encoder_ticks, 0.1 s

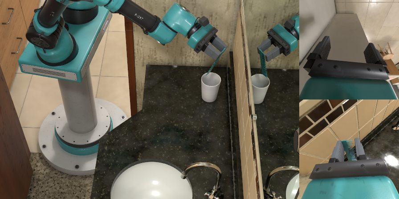R joints 3 24 110 -138 40 -44, 740 -336 275, 86 -39 -34, -43 -90 -7, 31. L joints -26 5 110 -19 75 32, 448 210 332, 0 0 -100, 0 100 0, 94. Camera 825 -1585 1432, -17 64 -75, 97 24 -1
2085,2324,3298,476,2504,1553,31,1753,2103,3296,1837,2905,2414,94

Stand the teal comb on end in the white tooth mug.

2090,2339,3282,381,2497,1573,23,1753,2103,3296,1837,2905,2414,94
